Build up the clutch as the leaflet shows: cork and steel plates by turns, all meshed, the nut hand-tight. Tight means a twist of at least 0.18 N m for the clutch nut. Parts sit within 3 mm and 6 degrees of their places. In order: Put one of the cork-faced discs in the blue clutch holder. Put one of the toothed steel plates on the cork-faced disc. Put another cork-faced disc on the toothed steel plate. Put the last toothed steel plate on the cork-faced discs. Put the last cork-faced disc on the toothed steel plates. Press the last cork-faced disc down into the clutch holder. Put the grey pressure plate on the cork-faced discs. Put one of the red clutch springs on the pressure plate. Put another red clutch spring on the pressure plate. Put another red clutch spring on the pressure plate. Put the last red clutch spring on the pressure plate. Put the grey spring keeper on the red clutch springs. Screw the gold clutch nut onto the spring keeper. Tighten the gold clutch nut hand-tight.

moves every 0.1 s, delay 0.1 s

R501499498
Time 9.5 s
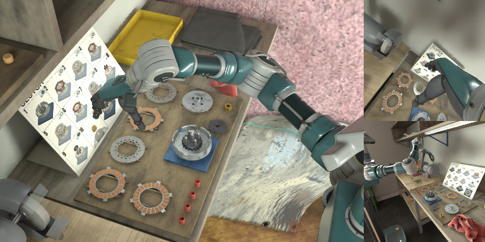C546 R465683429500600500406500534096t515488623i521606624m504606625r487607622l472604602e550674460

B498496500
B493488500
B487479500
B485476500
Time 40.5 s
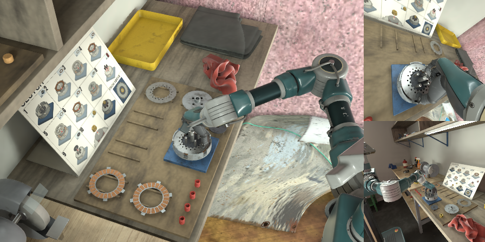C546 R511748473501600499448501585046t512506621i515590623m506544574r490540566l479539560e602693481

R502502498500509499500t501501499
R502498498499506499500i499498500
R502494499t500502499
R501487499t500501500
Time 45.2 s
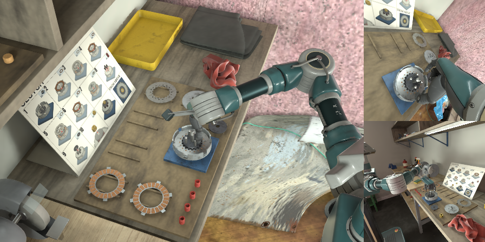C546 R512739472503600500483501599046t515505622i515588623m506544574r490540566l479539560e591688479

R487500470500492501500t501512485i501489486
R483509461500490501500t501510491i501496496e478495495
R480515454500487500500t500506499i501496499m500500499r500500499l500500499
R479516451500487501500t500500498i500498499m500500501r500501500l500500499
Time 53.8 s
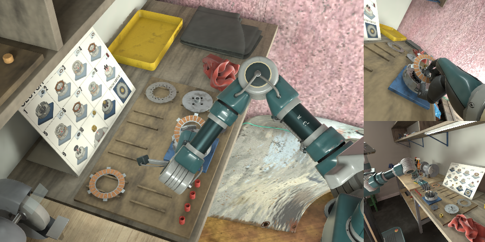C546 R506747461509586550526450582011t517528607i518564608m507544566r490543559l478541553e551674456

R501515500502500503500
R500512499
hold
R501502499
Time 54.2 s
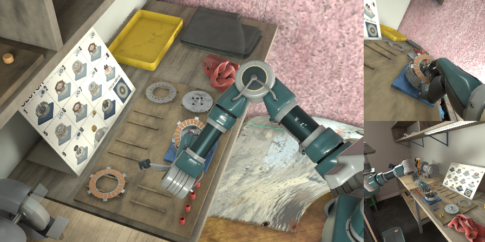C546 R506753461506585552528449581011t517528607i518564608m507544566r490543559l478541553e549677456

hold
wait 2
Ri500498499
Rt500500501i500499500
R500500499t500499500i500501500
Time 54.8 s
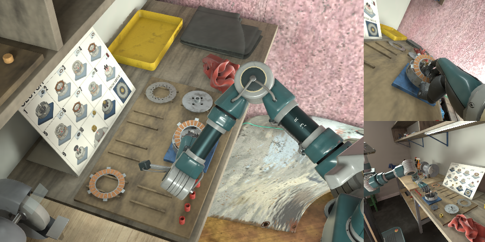C546 R506753461506586552528449581011t517528606i518564608m507544566r490543559l478541553e549678456

Rt500498500i500502500
Rt500497500i500503500
Rt500496500i500503500
Rt499493501i499506500m500500503r500499502l500500502
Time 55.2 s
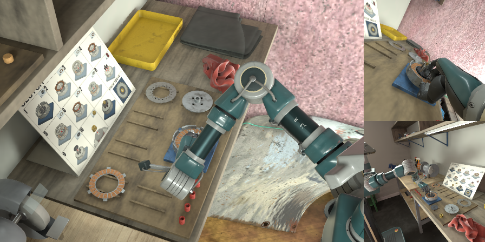C546 R506753461506586552528449581014t517526606i518566608m507544566r490543559l478541553e549678456

Rm500500505r500498504
Rt499497500m500500506r500500504l501498503
Rt500501500m500500505r500501503l501498503
Rr500500502l501499503
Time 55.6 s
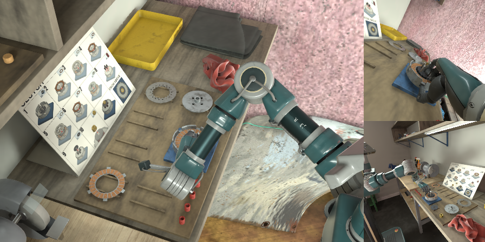C546 R506753461506585552528449581023t516520607i517572608m507544572r490541562l478540556e549678456

R501498499r500500502
R501497499m500500501l500500502
R501497499r500499501
R501494498r500499501
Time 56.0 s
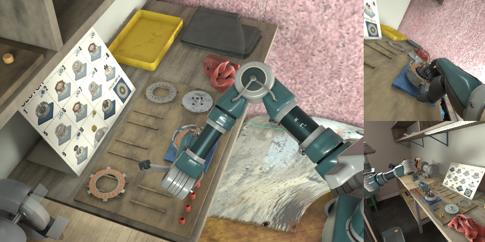C546 R506753461506585552528449581021t517522607i517572608m507544574r490542565l479539559e549678456

R501487498
R500482499498500500500r500499501
R500481500495500501500
R501481500491500501500
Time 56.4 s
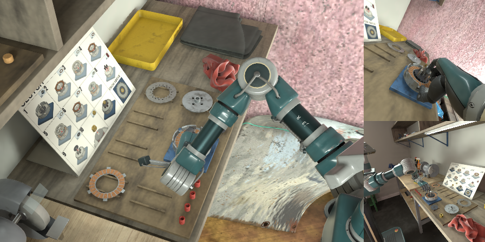C546 R506748461506586550528451582021t517522607i517572608m507544574r490540566l478539560e551675456

R501481501487500502500
R501482501484500502500
R501482501483500502500
R501486501487500502500
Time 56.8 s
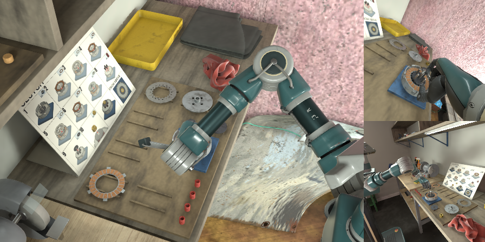C546 R506741461504594533529467590021t517522607i517572608m507544574r490540566l478539560e559671461

R500492500493500501500
hold
hold
hold
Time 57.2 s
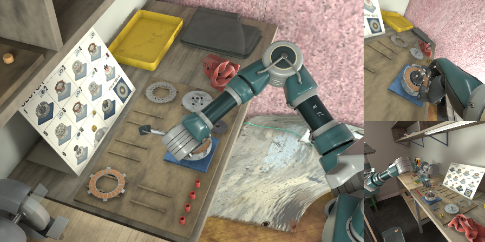C546 R506738461503597524529476593021t517522607i517572608m507544574r490540566l478539560e565669464

hold
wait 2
R498502508499498500500
R496505519498496500500
R493508531497493499500
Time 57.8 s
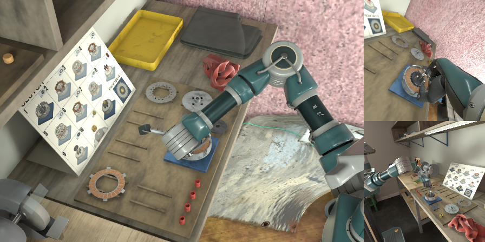C546 R505740465502597523527477594021t517522607i517572608m507544574r490540566l478539560e566670465

R490510539496492499500
R488511544495490500500
R487512547495490500500e518519515
R487511549495489500500e517526516
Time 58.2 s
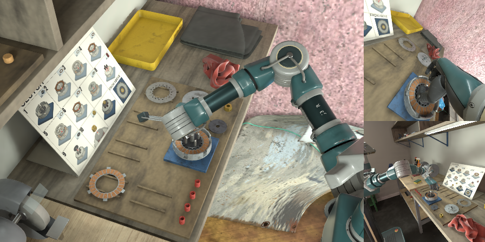C546 R501744479501598517516483597021t517522607i517572608m507544574r490540566l478539560e571673469

R487512550495489500500e514527514
R487512550495489500500e510522510
R487512549496489500500e503515505
R486511549496489500500
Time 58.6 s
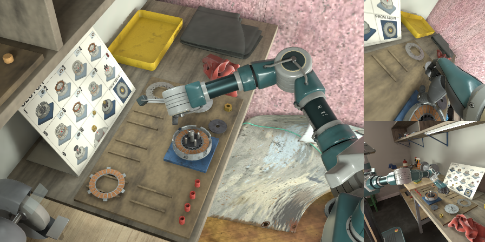C546 R495749499501600510502490600021t517522607i517572608m507544574r490540566l478539560e576683474

R486511549495490501500
R487511546495490501500
R489510542496491501500
R490507533497492500500
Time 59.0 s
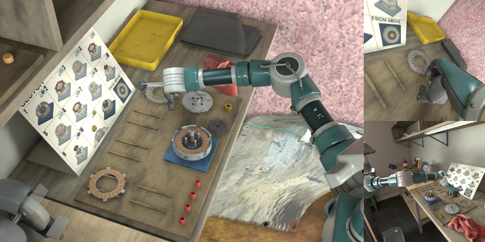C546 R490754519500600503488497599021t517522607i517572608m507544574r490540566l478539560e574688474

R492504523498495501500
R496502511499497501500
R499500503
hold
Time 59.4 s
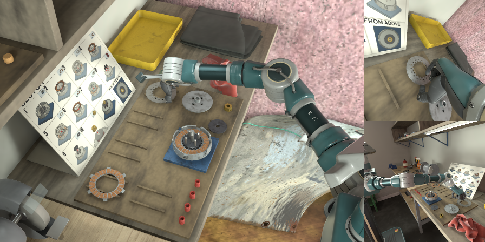C546 R487756527500600500481500598021t517522607i517572608m507544574r490540566l478539560e570692473

hold
hold
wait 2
R501509499
R501518500501499500500
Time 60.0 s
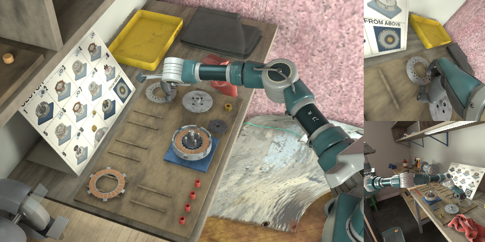C546 R487757527500600500481500598021t517522607i517572608m507544574r490540566l478539560e570692473

R501522500
R501518499
R501510499
hold
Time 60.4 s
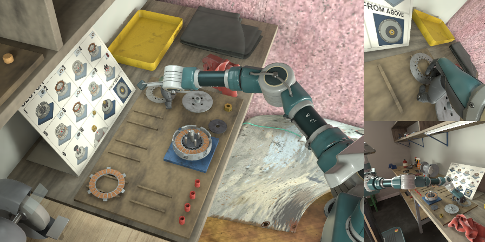C546 R487764528500600501480499598021t517522607i517572608m507544574r490540566l478539560e569695473

hold
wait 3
R502498498
hold
hold
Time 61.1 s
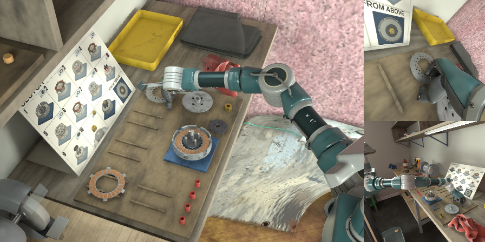C546 R487765528500600501480499598021t517522607i517572608m507544574r490540566l478539560e569696473

hold
Rt500503500i500497500
Rt501505500i501495500
Ri501495500
Ri500495500
Rt500502499i499500499
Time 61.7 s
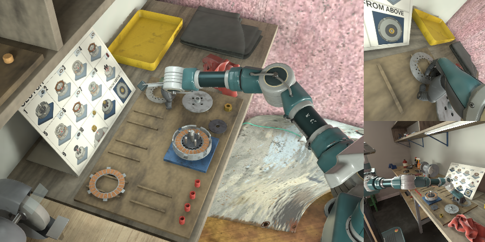C546 R487764528500600501480499598015t517526607i518568608m507544574r490540566l478539560e569695473

hold
Rt500499499i501497499
Rt500504498i501491497m500500498r500501498l501500498
Rt501509496i503487495m500500497r500500497
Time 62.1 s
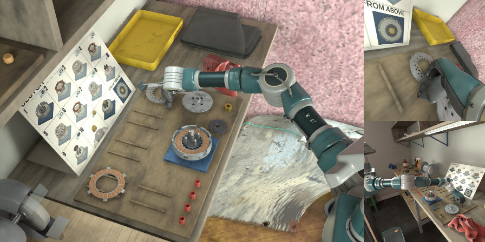C546 R487764528500600501480499598013t517527606i518566607m507544574r490540566l478539560e569695473

R501498499t501511496i502489495m500500497l501500497
R501498498t501508497i501491497m500500497r500500497
R500494498t500505499i500494499m500500497r500500497l500500498
R501489498t500502499i500496499m500500497l500500498
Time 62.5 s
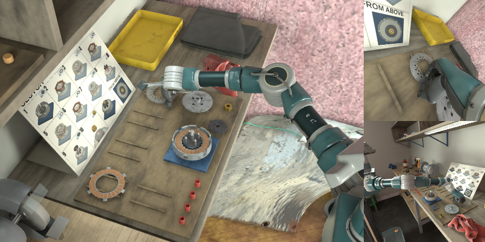C546 R487764528500600501480499598010t517528606i518564607m507544570r490540563l479539557e569695473

R501483499r500501498l500501499
R501480499
R500484498m500500501r500501501
R500492498
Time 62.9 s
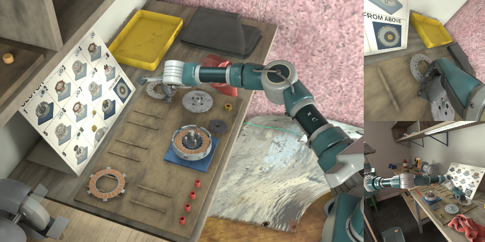C546 R487758528500600501480499598010t517529606i518564608m507544568r490541560l479540555e570693473

hold
hold
hold
R505496489500498501500
R510492480500497503500
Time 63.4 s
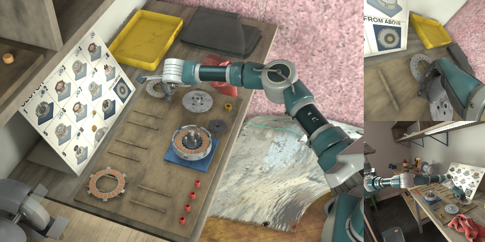C546 R487757528500600501480499598010t517529606i518564608m507544569r490541562l479540555e571692474

R517488470501495505500
R520486463501493507500
R522485456500491508500
R522484453500490508500
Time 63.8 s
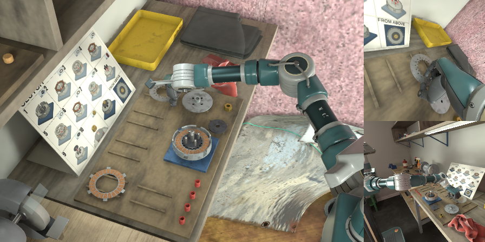C546 R493753516492600501472496596010t517529606i518564608m507544569r490541562l479540555e588689479

R523484452500490508500
R523484452500491508500e542504503
R523484452500491508500
R523483452500490508500
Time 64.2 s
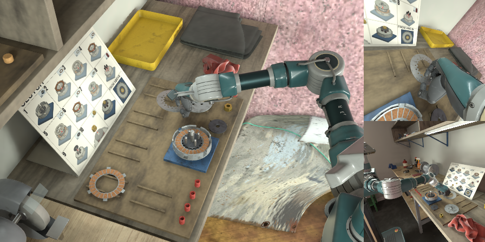C546 R501747500482598501462493592010t517529606i518564608m507544569r490541562l479540555e602690480

R523484452500490508500
R523484452500490508500
R522484452500490508500t499500500i501495497m500500501l500500501
R522485454500491508500
